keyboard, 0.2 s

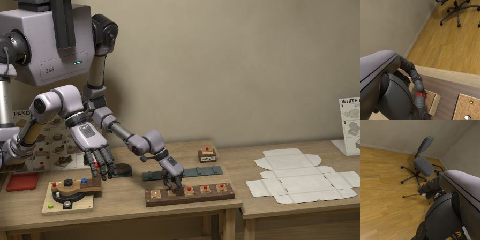R -254 637 1182, 0 100 0, 76 0 -65, 96, tips 15 -12 123, 26 105 124, 5 106 125, -16 106 122, -40 102 103. L -53 992 1634, 0 100 0, -85 0 53, 0, tips 15 -35 108, 22 -56 110, 5 -45 63, -12 -43 56, -28 -40 51. Base. Camera 1879, -1 38 92, 100 2 0

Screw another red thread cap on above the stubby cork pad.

L> f2 x1
